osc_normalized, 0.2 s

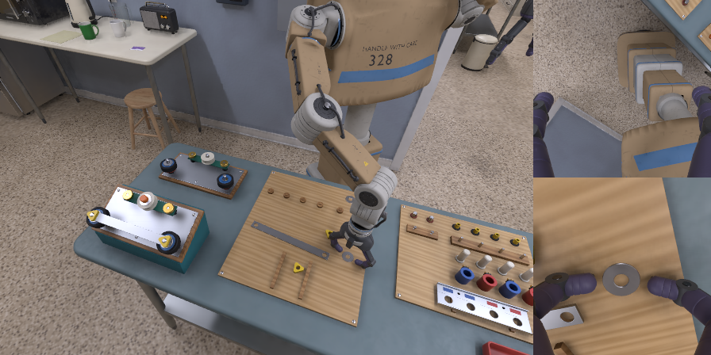R 444 -302 886, 0 0 -100, 91 42 0, 42, tips 0 -30 130, 0 29 130. L 282 201 1341, 0 0 -100, 0 -100 0, 126, tips 0 75 146, 0 -74 147. Base. Camera 753 -684 1653, -65 26 -71, 37 93 0

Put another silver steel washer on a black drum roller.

[0.000, 0.000, 0.000, 0.000, 0.000, 0.000, 0.42, 0.000, 0.042, -0.001, 0.000, -0.025, 0.002, 0.000, 0.000, 0.000, 0.000, 0.000, 0.000, -1.00, 0.000, 0.000, 0.000, 0.000, 0.000, 0.000, 0.000, 0.000, 0.000]
